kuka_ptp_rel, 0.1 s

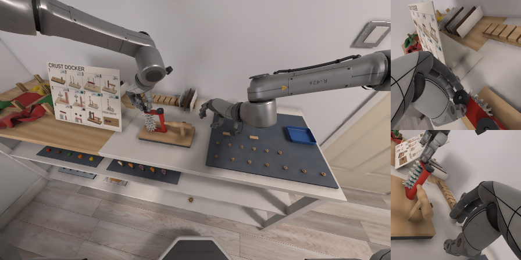R joints 95 64 -94 125 -151 32 -99, 577 -52 134, 31 28 -91, 66 62 42, 40, tips 14 23 134, 26 79 135, 7 79 136, -11 43 71. L joints 116 51 -116 96 -93 81 -58, 630 221 159, 0 0 -100, -50 -87 0, 20, tips 15 -31 134, 26 -69 135, 7 -66 135, -11 -47 60. Torso joints 630. Base. Head 0 46. Camera 137 1 530, 70 0 -72, 0 -100 0

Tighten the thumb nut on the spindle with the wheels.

R: GRIP(40.0)
L: GRIP(21.3)
L: SET_index({index_x -0.2, index_y -1.0, index_z 0.3})
L: SET_middle({middle_x -0.3, middle_y -1.5, middle_z 0.4})
